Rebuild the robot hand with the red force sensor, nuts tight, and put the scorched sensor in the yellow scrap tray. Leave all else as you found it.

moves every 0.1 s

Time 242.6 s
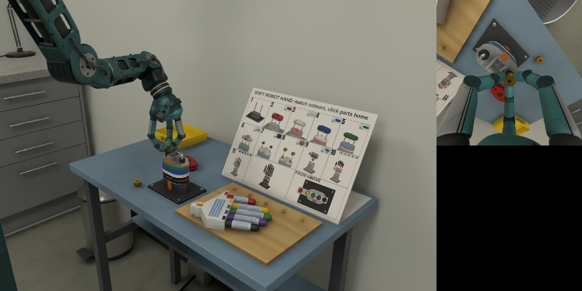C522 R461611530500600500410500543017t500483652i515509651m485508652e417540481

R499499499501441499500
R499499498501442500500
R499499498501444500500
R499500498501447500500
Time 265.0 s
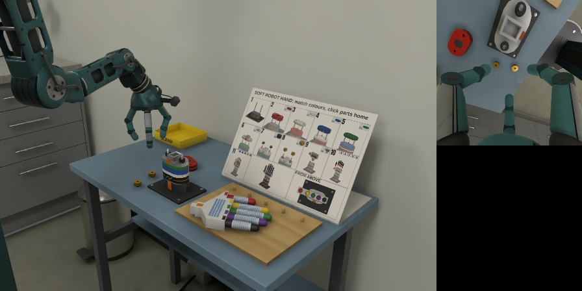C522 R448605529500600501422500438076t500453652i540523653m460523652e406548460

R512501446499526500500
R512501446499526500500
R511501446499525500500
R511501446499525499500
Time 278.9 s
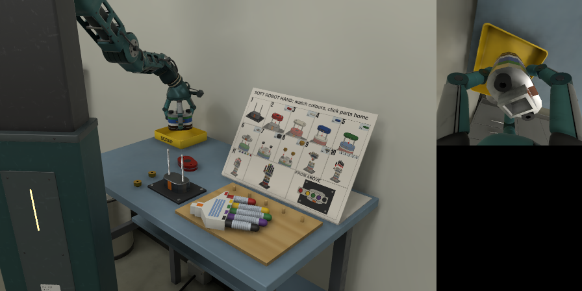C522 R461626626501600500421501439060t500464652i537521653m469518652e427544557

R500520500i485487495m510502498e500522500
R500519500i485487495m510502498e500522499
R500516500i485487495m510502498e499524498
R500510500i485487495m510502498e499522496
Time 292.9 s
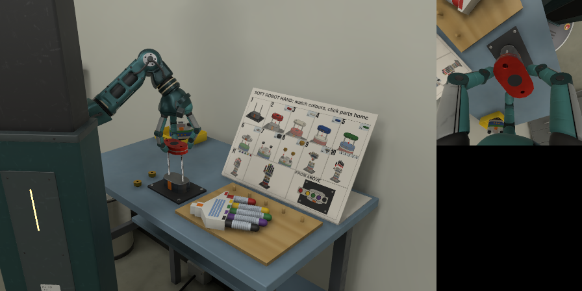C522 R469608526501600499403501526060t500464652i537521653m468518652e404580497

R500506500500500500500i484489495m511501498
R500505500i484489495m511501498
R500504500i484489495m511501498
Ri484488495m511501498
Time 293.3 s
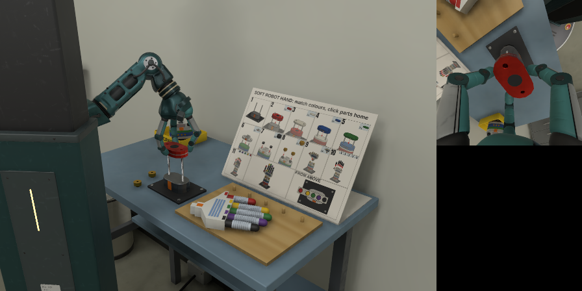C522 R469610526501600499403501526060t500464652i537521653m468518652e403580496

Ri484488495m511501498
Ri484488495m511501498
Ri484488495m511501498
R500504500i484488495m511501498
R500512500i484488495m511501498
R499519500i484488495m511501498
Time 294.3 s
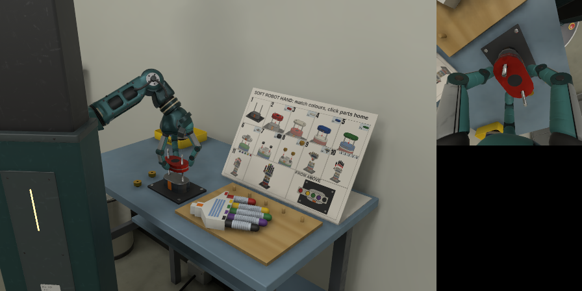C522 R469622526500600499403501526060t500464652i537521653m468518652e400580494

R500520499i484488495m511501498
R500515500i484488495m511501498
R500510500i484488495m511501498
R500506500i484488495m511501498
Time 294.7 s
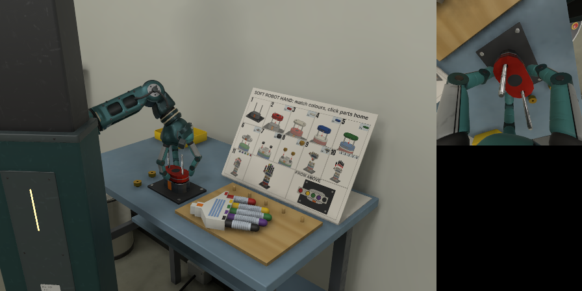C522 R469629526500600499403501526060t500464652i537521653m468518652e398580493

Ri484488495m511501498
Ri484488495m511501498
Ri484488495m511501498
Ri484488495m511501498
R500500500t500504499i492494498m506501499
Rt500499500i499500500m501500500
Ri501500500m499501500
Rt500498500i501501500m498501500
Rt500498500i501501500m498501500
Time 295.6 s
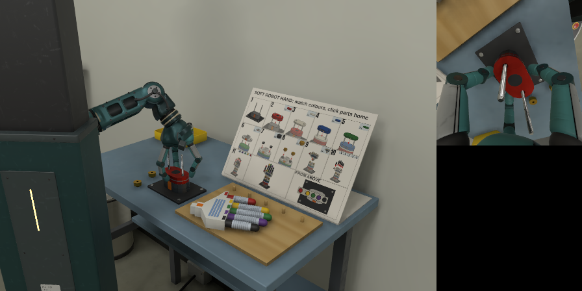C522 R469630526501600500403501526064t500462652i539523653m467519652e398580493

Rt500497500i502501500m497501500
Rt500491500i506504500m492505500
Ri505503500
Ri502501500
Ri499499499
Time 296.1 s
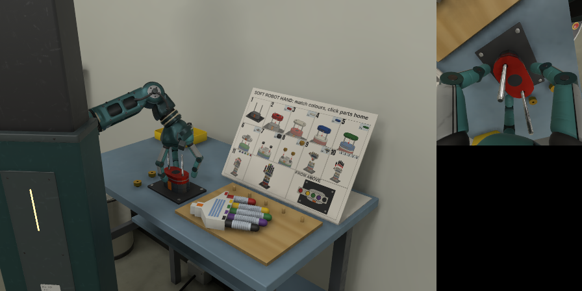C522 R469630526501600499403501526080t500453652i544525653m459523652e398580493

hold
Ri498499500
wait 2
R500491500
R500480501
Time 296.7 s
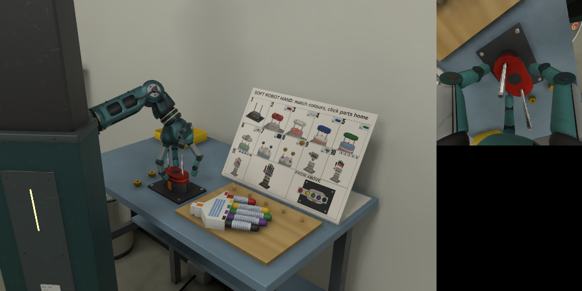C522 R469628526501600500403501526079t500452652i542524652m459524652e398580493

R500468501
R499462500
R499458500
R499458503
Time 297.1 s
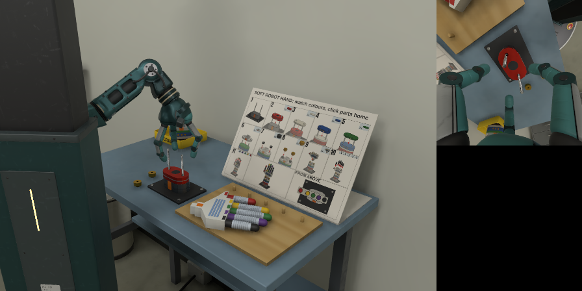C522 R469612526501600500403501526079t500452652i541524652m459524652e401580495

R499463516500496501500
R499472531500491501500
R498487545499488501500
R497500553499486500500
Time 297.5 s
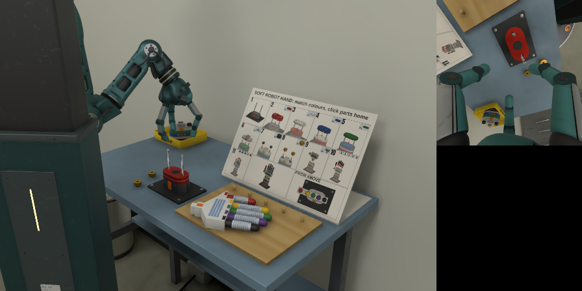C522 R468603540501600499401501513079t500452652i541524652m459524652e410580502

R496507556500485500500
R496508557501484501500
R497507557501484501500
R497507557501485501500
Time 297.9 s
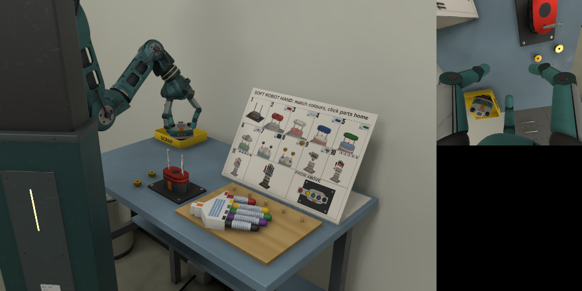C522 R466605561500600499400500493079t500452652i541524652m459524652e416579512

R497508557501485500500
R497508557502485500500
R497507557502484500500
R497507557501484500500
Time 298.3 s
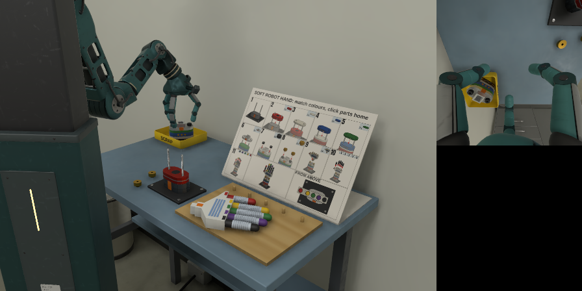C522 R464609587500600499405500469079t500452652i541524652m459524652e420576525

R497508557501485500500
R497508557501485500500
R497507556502485501500
R497507555502485500500
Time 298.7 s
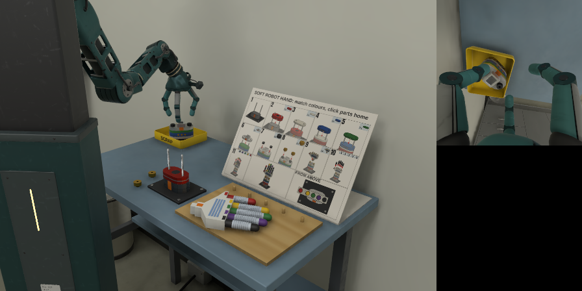C522 R463611608500600499412499452079t500452652i541524652m459524652e424569540

R498508548502487500500
R498509539501489500500
R499511523501494500500
R500511510501497500500
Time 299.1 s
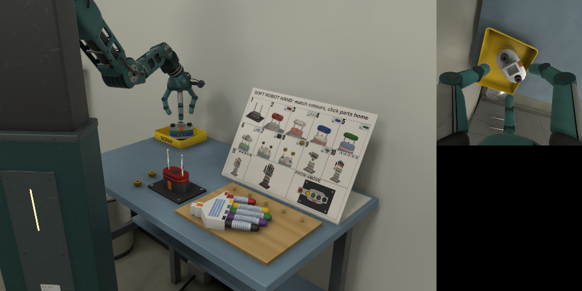C522 R461616624499600499421499439079t500452652i541524652m459524652e426560552

R501508502
R501503500
hold
hold
hold
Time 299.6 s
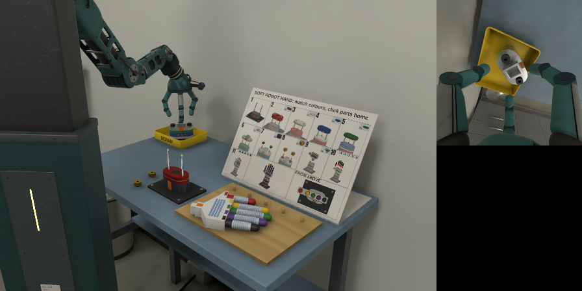C522 R462617625499600500421499438079t500452652i541524652m459524652e426560552

R500506500
R500513499
R500524499
R500532500
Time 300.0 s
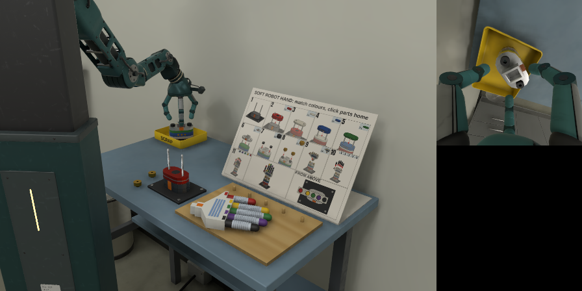C522 R462622624499600500421499438079t500452652i541524652m459524652e426560552

R500532500
R500527500
R500519500
R500513500
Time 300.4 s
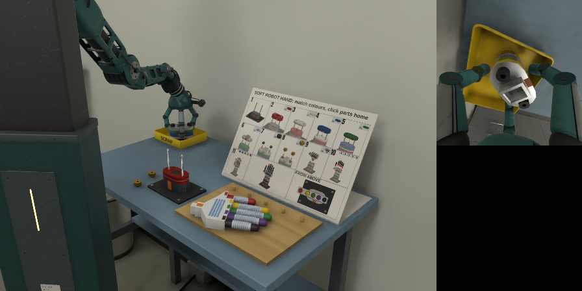C522 R462634624499600500421499438079t500452652i541524652m459524652e427558554

R500507500
hold
hold
Rt500502500i498499500m502499500
Rt500505500i496497500m504498500
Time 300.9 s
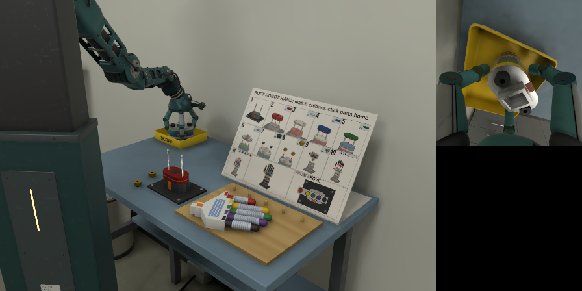C522 R462636625499600500421500438078t500453652i541524653m459524652e427558554

hold
Rt500505500i496497500m504498500
Rt500505500i496497500m504498500
Ri496497500m504498500
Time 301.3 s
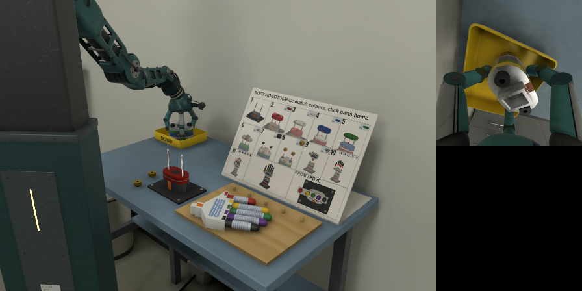C522 R462636624499600500421500438067t500459652i537521653m463521652e427558554

Rt500504500i500500499m504498500
Rt500501500i498499499m501499500
Rt500504499i493496498m505497499
Rt500507499i488493498m509495498
Rt500508498i487492497m511494497
hold
Rm509495498
hold
Ri488493497
hold
R500496500e500497499
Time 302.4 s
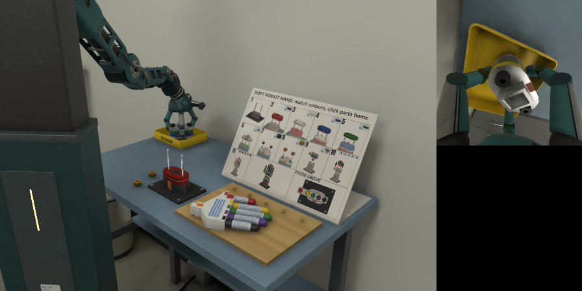C522 R462636625499600500421499438062t500462652i536521652m466519652e427558554

R500489500e500490499
R500481501e500483499
R500475500e499481498
R500472500e499482497
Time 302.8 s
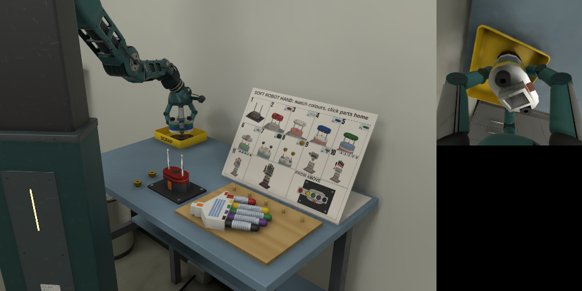C522 R462628625499600500421500438062t500462652i536521652m467519652e427553554

R500476500m509496498e499481498
R500479499m509496498e500481499
R500479500m509496498e500480499
R500480500m509497498e500480500
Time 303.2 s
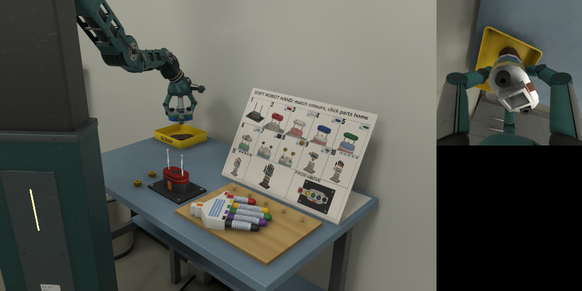C522 R462619625499600500421500438062t500462652i536521652m467519652e427545553

R500480500m509497498e500480500
R500480499m509497498e500480500
R500478500m510497498e500480499
R500480500m510497498e500480500
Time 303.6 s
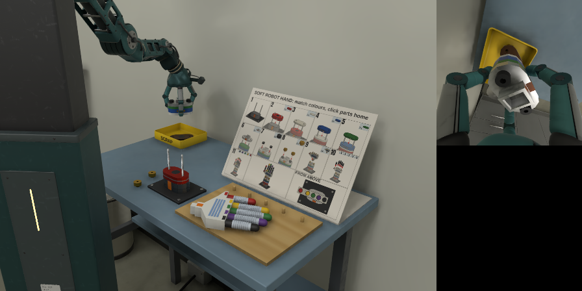C522 R462611625499600500421500438062t500462652i536521652m467519652e427537553

R500480500m510497498e500481500
R500481500m510497498e500480500
R499485500m510497498e500478501
R499492500m510497498e501484502
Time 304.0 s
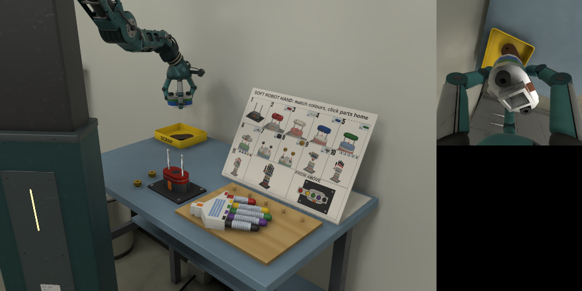C522 R462604625499600500421500438062t500462652i536521652m467519652e427528554

Rm510497498e500493501
R500499500m509498498
Rm509498498
Rm509498498
R500498499500501500500t500508498i486490496m511497497
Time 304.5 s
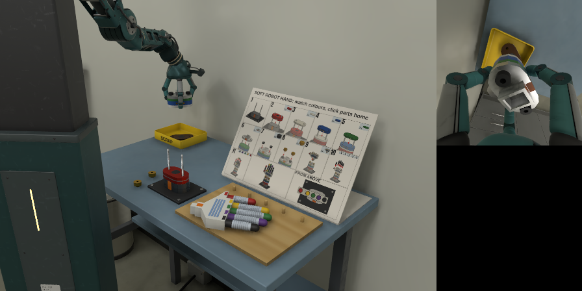C522 R462604625499600500421500438062t500462652i536521652m467519652e427527554

R501498492500503500500t500509498i485490496m513496497
R501498483500504500500i484490496m513496497
R501499472500507500500i485490496m513496497
R502499465500509500500i485490496m512497497
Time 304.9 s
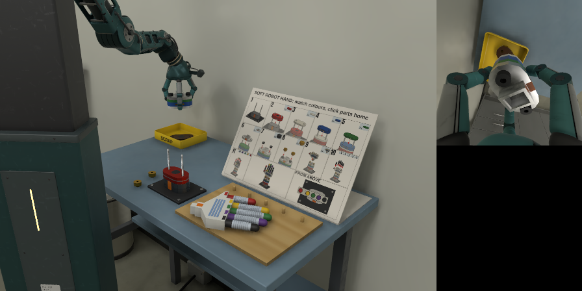C522 R462604619499600500418500443061t500463652i536521652m467519652e425532548

R503499459500511500500i485490496m512497497
R502498456500512500500i485490496m512497497
R502498455500512500500i485490496m512497497
R503499455499512500500i485490496m512497497
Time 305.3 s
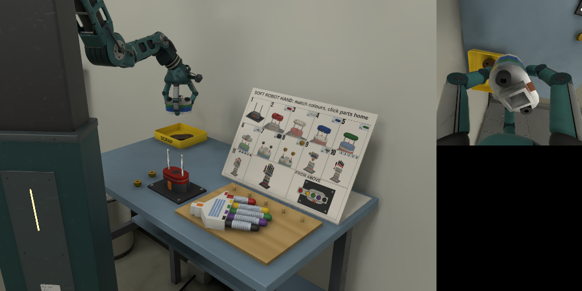C522 R463604601499600501409500458061t500463652i536521652m467519652e422542532

R503499455499512500500i485490496m512498497
R503499455499512500500i485490496m512498497
R503499454499512500500i485490496m512498497
R503499455499512500500i485490496m512498497
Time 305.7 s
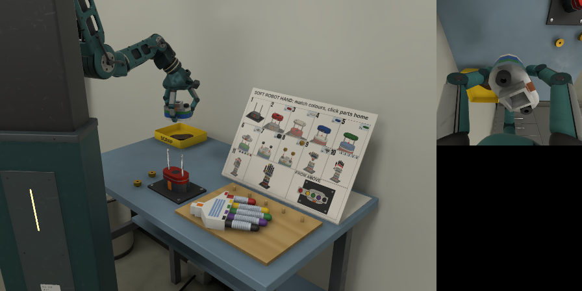C522 R465604582500600501403500474061t500463652i536521652m467519652e417546518

R503499454499512500500i485490496m512498497
R502498455499512500500i485490496m512498497
R502499455500512500500i485490496m512499497
R503499455500512500500i485490496m511499497
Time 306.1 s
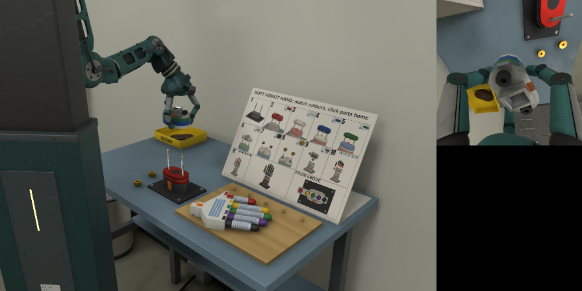C522 R466603563500600501400500491061t500463652i536521652m467519652e412549506

R503499454499512500500i485490496m511499497
R503498455499512500500i485490496m511499497
R502499455499512500500t501507498i485490496m511499498
R502499456499512500500t501507498i485490496m511499498
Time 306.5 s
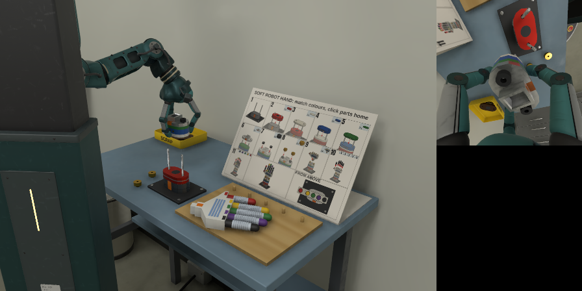C522 R467603544500600501400500509061t500463652i536521652m467519652e405549497

R502499459499511500500t501507498i485489496m511499498
R503499463499510500500t501507498i485489496m512500498
R502502470499508500500t501507498i485489496m512500498
R501505479499506500500t501507498i485489496m512500498
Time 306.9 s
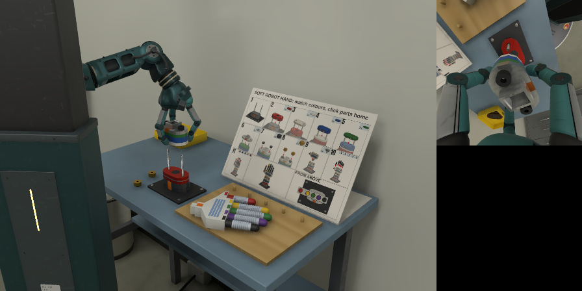C522 R468604529499600501403499523061t500463652i536521652m467519652e399548493

R500507488t501507498i485489496m512500497
R501507495t501507498i485489495m512500497
R500505499i485489495m512500497
R500501500500500499500i485489496m512500497
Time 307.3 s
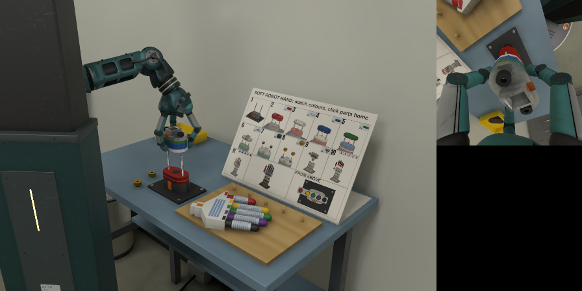C522 R469607526499600500403499525061t500463652i536521652m467519652e398548493

Ri486489496m512501497
Ri486489496m512501498
Ri486489496m512501498
Ri485489496m512501498
Ri485489495m512501497
Ri485489495m512501497
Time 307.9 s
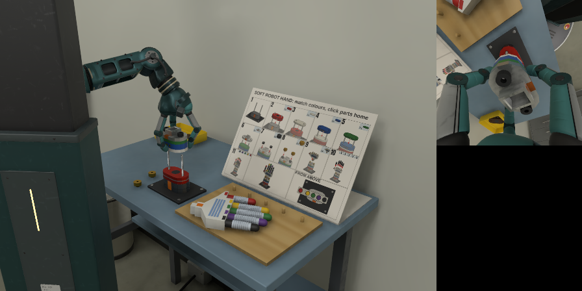C522 R469607526500600500403500525061t500463652i536521652m467519652e397548492

R500500500i485489496m512501498
R500503501499500501500i486489496m512501498
R501506501i486489496m512501498
R501507501i486489496m512501498
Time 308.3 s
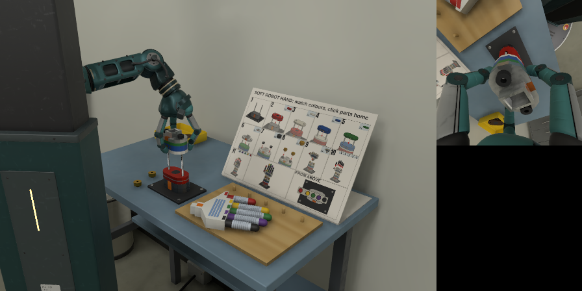C522 R469609526499600499403499525061t500463652i536521652m467519652e398548493

R500506500i485489496m512501498
R500505500i485489496m512501498
R500504500i485489496m512501498
R500502500i485489495m512501497
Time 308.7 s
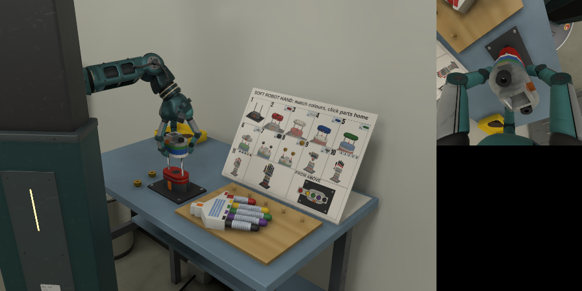C522 R469611526499600499403499525061t500463652i536521653m467519652e398548493

Ri485489495m512501497
Ri485489495m512501497
Ri486489496m512501498
R500500500i486489496m512501498
R500505500i486489496m512501498
